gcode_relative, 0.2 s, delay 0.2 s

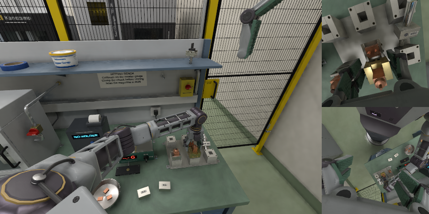R 352 28 711, 0 0 -100, 0 100 0, 112. L 688 268 111, 4 0 -100, 70 -71 3, 69. Camera 100 57 753, 67 52 -52, 61 -79 0

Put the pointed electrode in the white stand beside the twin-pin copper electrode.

T2 G91 G1 X0.7 Y0.0 Z5.4 A0.3 B0.3 C0.0 S58.5
